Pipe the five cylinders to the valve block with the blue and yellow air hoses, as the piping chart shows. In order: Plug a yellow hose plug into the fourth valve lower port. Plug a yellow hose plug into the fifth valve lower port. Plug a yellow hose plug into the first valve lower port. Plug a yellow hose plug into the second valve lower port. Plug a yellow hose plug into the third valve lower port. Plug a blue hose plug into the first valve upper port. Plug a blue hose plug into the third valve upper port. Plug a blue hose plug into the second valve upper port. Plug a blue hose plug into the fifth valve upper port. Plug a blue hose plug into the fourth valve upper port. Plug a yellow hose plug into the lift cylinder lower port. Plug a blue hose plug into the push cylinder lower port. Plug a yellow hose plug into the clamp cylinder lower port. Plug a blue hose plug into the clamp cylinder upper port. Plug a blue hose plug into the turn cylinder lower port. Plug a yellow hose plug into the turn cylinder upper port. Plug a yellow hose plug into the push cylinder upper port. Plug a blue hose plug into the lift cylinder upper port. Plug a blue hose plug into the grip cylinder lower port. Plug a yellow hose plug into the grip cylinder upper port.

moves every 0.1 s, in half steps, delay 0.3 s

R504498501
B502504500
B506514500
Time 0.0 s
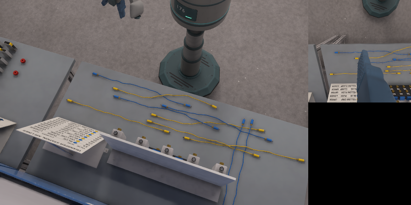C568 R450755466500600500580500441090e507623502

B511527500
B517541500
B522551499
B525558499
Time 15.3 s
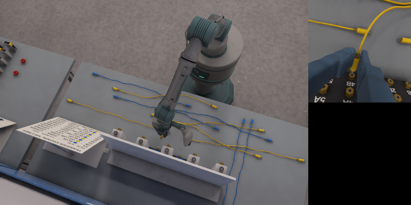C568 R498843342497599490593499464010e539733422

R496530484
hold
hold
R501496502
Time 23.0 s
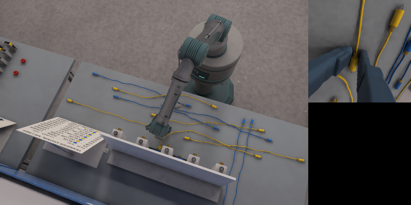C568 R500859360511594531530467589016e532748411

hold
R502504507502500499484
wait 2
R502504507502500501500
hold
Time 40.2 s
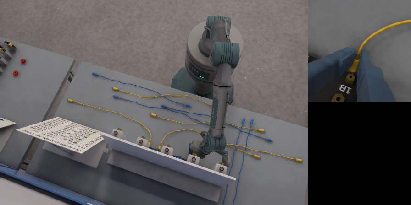C568 R535854320472596499590526466010e563746403

R495494488
R494496484
R494496484
R494496486
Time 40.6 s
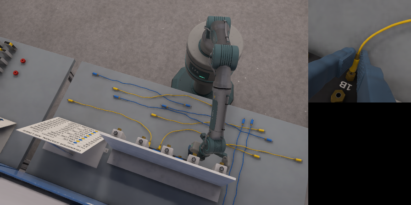C568 R535854318472596499590526466010e563748402

R496496491
R498496499
R500496506
R502496509
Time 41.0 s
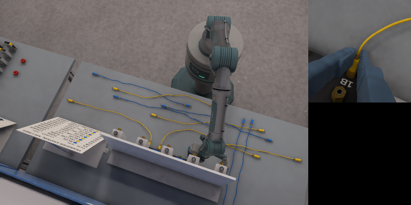C568 R534854316472596500590526465010e562750401

hold
hold
R500496506500500500516
R501496504
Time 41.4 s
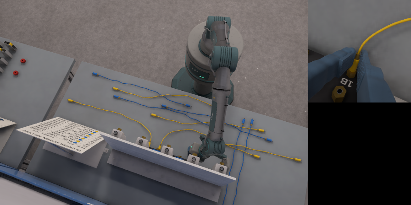C568 R534854316472596499590526466010e562748402

hold
R500498500
hold
R503496503
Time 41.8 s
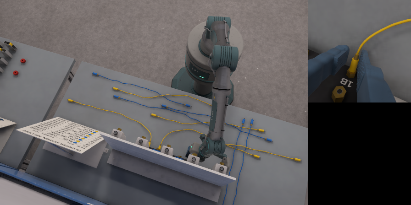C568 R534853316472596499590526466026e563748402

R506492510
R508484517
R510466532
R514446547500502500500
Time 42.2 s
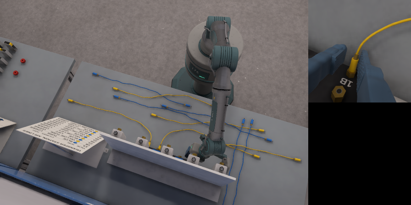C568 R535854316472596499590526466026e563748402

R510438561501506498500
R505444566499510496500
R492464564498520491500
R485480562497528487500
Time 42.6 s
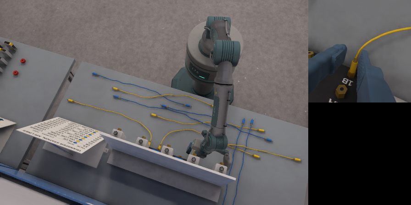C568 R537846323472596499590526465026e564738409

R474494555498534485500
R469498552496536486500
R465498551496536486500
R463498550495536488500
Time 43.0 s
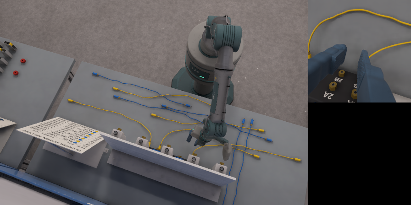C568 R535840335478598500586519452026e561730418

R460496545493536488500
R461498543493536488500
R459496543491536489500
R458496540490536491500
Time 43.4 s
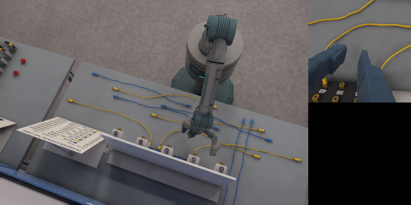C568 R529841345487599501572510431026e556726424

R456498540490536491500
R454500537488536490500
R452500537488536490500
R452498539488536492500
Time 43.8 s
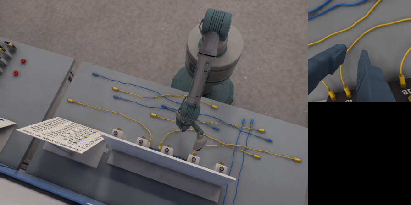C568 R520840352495600496553500415026e551723430

R452498539487536494500
R452498537487536494500
R451498534487538496500
R452500532487536496500
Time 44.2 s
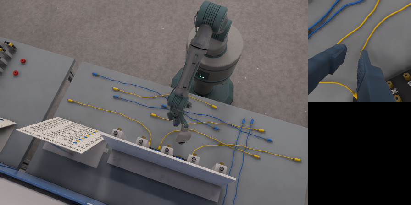C568 R511841360499599489530489405026e546720436

R450500532486536498500
R450498532486536498500
R450500532485538500500
R450502532487536501500
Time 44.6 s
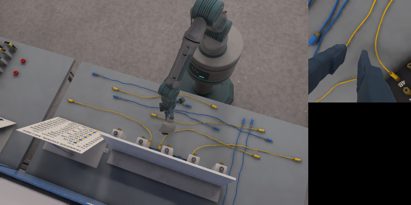C568 R501841366499598479504479402026e543718442

R453508528487534501500
R459514522489528501500
R473528515493518502500
R488536507498510501500
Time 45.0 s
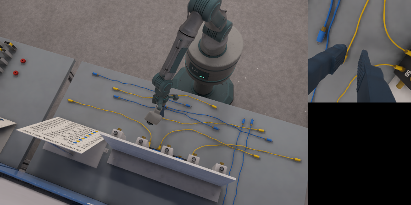C568 R491842372493595471479470407026e540717447

R497528503499504502500
hold
hold
hold
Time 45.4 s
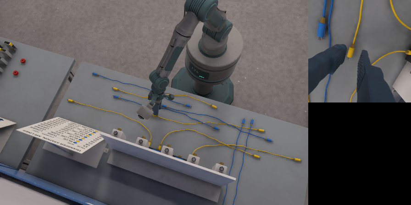C568 R486848375489594468468466411026e537719445

hold
hold
hold
R502498501
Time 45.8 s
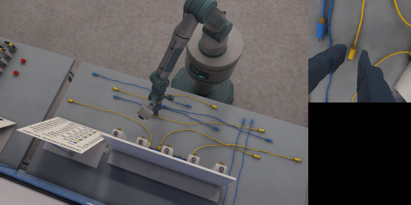C568 R486849374488594468469466411026e537719445

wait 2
R502518494500498500488
R503538490
R502546492
R501536498
R501526502
R501522504
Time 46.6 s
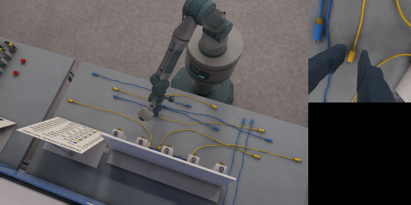C568 R486854373489594468470466411020e535722441

R499514502
R499504502
hold
hold
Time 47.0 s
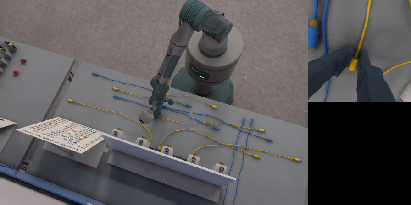C568 R486859373489594468470466411014e532724439

hold
hold
hold
hold
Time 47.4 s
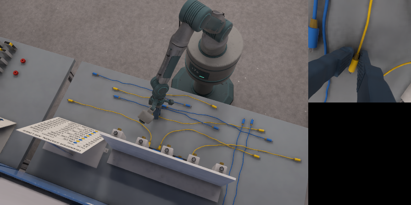C568 R486859373489594468470466411013e532724439

R499502502500500500493
R499502502500500500493
R499502502500500500493
R499502502500500500495
R504484501500500500495
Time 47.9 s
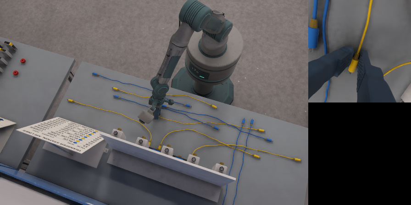C568 R486859373489594468470466411012e532725439

R509454498500500500495
R518426495
R531416492
R532436490
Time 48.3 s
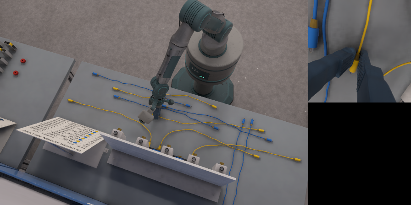C568 R486858373489594468470466411010e534723441

R519466493
hold
R500498500
hold
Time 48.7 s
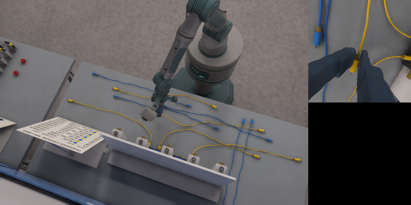C568 R491844371489594468470466411010e541717446

hold
hold
R513496489502484501500
R527494478506470500500
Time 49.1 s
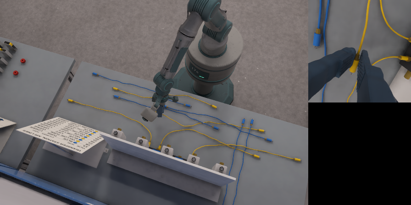C568 R491844371489594468470466411010e541717446

R537494471510460501500
R539494471508460500500
R539494471508460500500
R537494473508462500500
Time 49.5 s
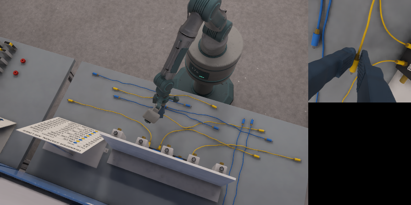C568 R494843368493595469482468407010e542718444

R535494470508460502500
R535496470508460502500
R534494468508460502500
R532494467507462504500
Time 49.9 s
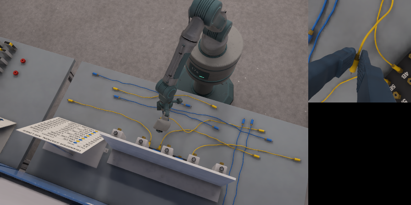C568 R502843362500597475508475404010e543720439

R532494467507460504500
R532496467507460504500
R532494467505462505500
R530494467505462505500
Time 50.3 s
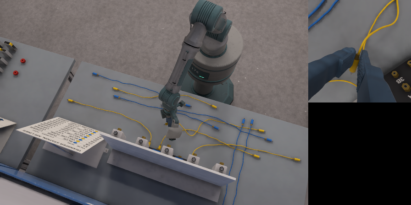C568 R508842355503598481535481408010e544723434

R530492467505462505500
R529494464505460505500
R529496464504460507500
R530496467504462509500
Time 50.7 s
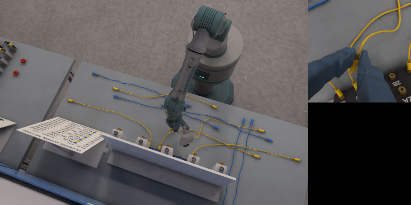C568 R514841348504599486559486421010e546725429

R528494468504462509500
R526494468502462509500
R524496465502462507500
R523506463502464507500
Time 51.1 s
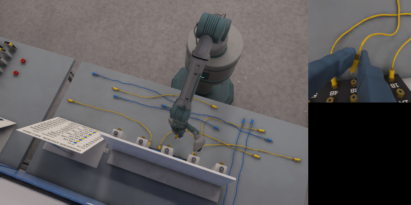C568 R520841341502600491579493439010e549728423

R512524458500472506500
R500544456499482504500
R492554462499492502500
R492550471
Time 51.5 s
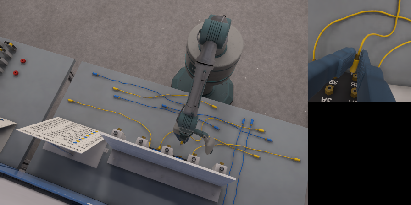C568 R525842333499600493592498462010e551733417

R494528484
R497508495
hold
hold
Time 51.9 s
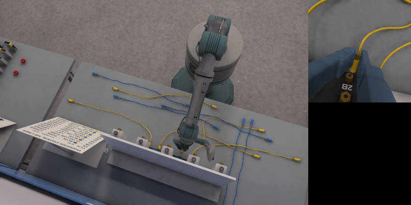C568 R523852326498600493594500467010e549741410

hold
hold
hold
R499496504
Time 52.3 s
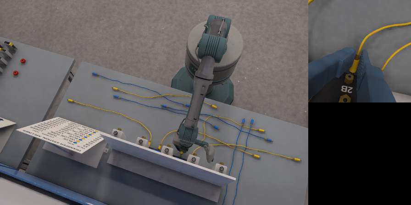C568 R523853326497600493594500467010e549741410

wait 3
R499502502500498500500
R498504499
R495502495
R496498491
R496496491
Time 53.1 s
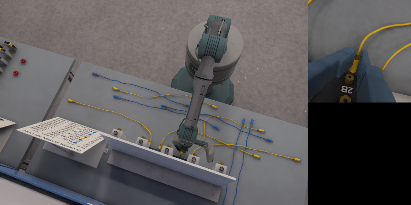C568 R523853326498600493595500468010e549742409

R496496491
R495496488
R495496488
R496496486
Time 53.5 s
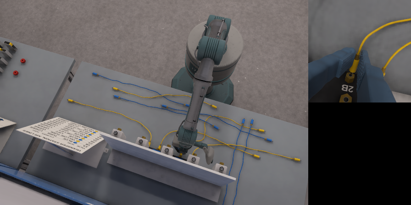C568 R522853323498600493595500468010e549743408

R494496486
R493496488
hold
R499498502
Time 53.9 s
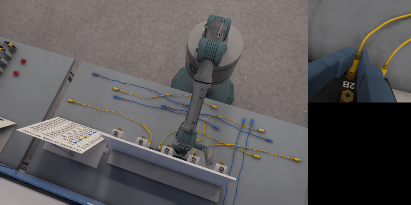C568 R521853321498600494595500467010e548746407

R502496509
hold
R501496511
hold
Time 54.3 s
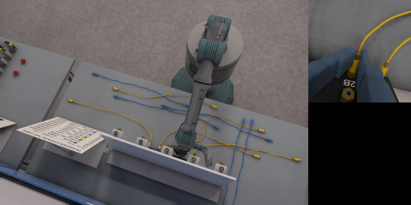C568 R521853321498600493595500468010e548745407

hold
R502496507500502500516
hold
R501496504
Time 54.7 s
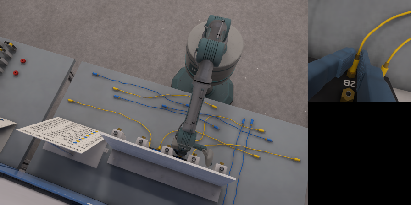C568 R521853321497600492595500468010e548744407

hold
R500498500
R503496503
R506492510
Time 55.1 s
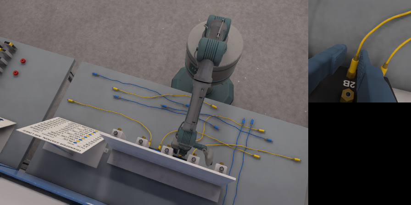C568 R521853321497600492594500467026e548745407

R507484521
R511464534
R516444548500498500500
R523436558501494498500
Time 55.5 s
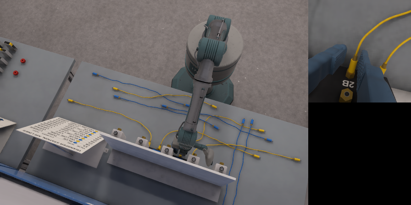C568 R522852323497600492594500467026e549743408

R528444564501486496500
R534464563502476494500
R537482560500468492500
R538494558503462490500
